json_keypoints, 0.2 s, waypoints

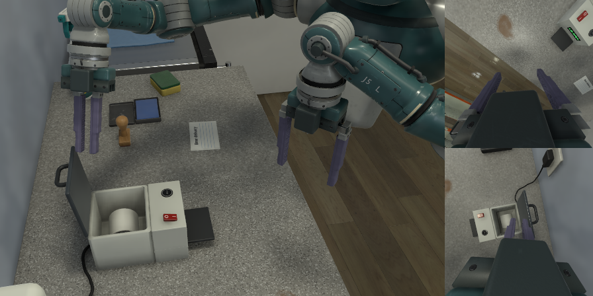R 461 -345 1157, 40 17 -90, 47 -88 5, 14. L 295 -2 1156, 0 0 -100, 0 -100 0, 80. Camera 838 197 1647, -64 -44 -63, -56 83 0
{"right": {"points": [412.7, -364.7, 1264.5, 453.2, -329.9, 1155.7, 469.0, -359.7, 1157.3]}, "left": {"points": [294.9, -2.2, 1276.2, 294.9, -52.2, 1156.2, 295.0, 47.8, 1156.2]}}

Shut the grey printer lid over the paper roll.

{"right": {"points": [417.0, -378.6, 1263.5, 457.5, -341.7, 1155.4, 476.7, -369.3, 1158.4]}, "left": {"points": [295.4, -2.3, 1276.4, 295.4, -52.3, 1156.4, 295.4, 47.7, 1156.4]}}
